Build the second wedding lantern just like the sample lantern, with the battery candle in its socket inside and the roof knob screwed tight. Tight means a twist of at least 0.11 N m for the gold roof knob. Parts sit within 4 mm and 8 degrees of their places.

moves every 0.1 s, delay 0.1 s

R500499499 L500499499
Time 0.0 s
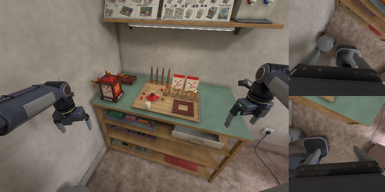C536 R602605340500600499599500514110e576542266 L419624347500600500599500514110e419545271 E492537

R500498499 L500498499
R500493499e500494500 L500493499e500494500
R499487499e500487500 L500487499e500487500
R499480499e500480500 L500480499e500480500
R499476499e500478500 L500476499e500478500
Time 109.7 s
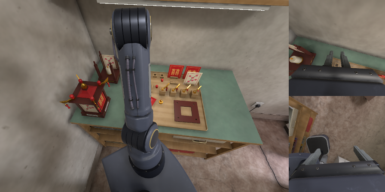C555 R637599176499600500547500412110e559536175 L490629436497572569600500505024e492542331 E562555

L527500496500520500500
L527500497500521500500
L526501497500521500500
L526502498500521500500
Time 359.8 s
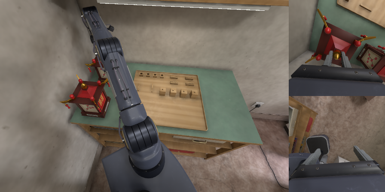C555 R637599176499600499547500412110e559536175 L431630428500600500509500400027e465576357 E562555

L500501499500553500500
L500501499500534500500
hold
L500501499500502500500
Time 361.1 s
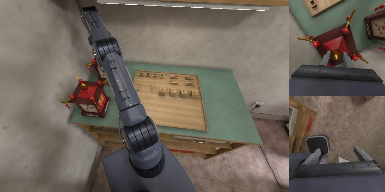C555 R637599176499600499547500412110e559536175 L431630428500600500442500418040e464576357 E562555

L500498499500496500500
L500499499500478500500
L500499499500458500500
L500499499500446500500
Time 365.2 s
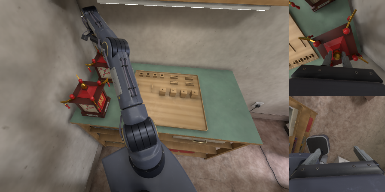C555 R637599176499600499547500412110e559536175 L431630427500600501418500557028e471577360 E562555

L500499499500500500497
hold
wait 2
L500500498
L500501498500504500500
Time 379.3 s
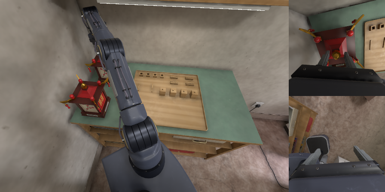C555 R637599176499600499547500412110e559536175 L431630428500600499592500461048e467577359 E562555

hold
L498490495
L496481490
L493480476501498500500
L492486463502497499500
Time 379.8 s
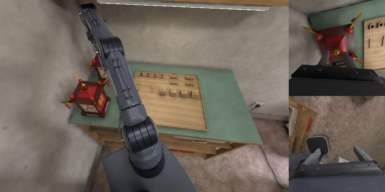C555 R637599176499600499547500412110e559536175 L430626425500600499592500461048e467575357 E562555

L503490457504492499500
L518492458506488498500
L531495463507485498500
L535497466508484498500
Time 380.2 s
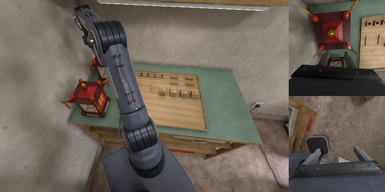C555 R637599176499600499547500412110e559536175 L433622409502600506596500473048e473554343 E562555

L536498469509484499500
L535497471510485500500
L535497473510485500500
L537497475510485500500
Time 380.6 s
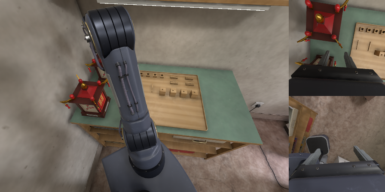C554 R637599176499600499547500412110e559536176 L448621397499598521600502495048e481539322 E562555

L539498476510485500500
L539498478510485500500
L537499482509486500500
L533499487508488500500
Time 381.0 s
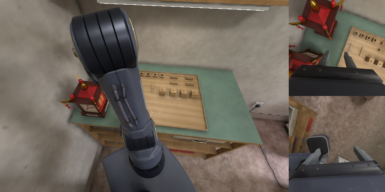C554 R637599176499600499547500412110e559536176 L464620388493594534598501517048e484533301 E562555

L524500491506492500500
L516499494504495499500
L508499497502497499500
hold
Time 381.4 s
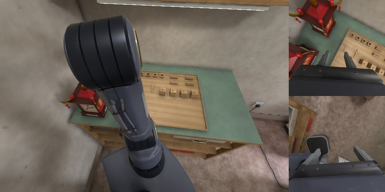C554 R637599176499600500547500412110e559536176 L473620385489591541596500528048e486532292 E562555

hold
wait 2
L499500500
L499501501
hold
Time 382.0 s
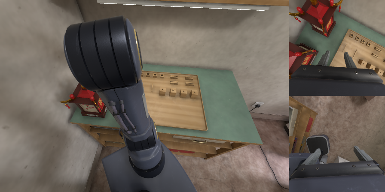C554 R637599176499600500547500412110e559536176 L473620385489591541596499528048e486532292 E562555

hold
hold
hold
hold
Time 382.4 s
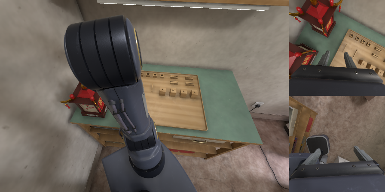C554 R637599176499600500547500412110e559536176 L473620385489591541596499528048e486532292 E562555

L499500500
hold
hold
hold
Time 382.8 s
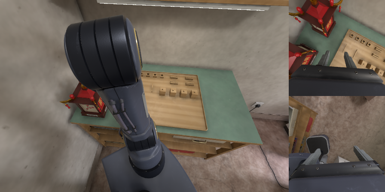C554 R637599176499600500547500412110e559536176 L473620385489591541596499528048e486532292 E562555

hold
hold
hold
hold
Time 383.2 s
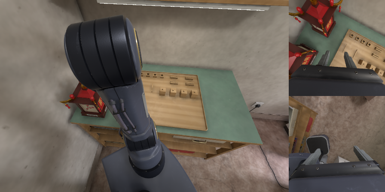C554 R637599176499600500547500412110e559536176 L473620385489591541596499528048e486532292 E562555

done
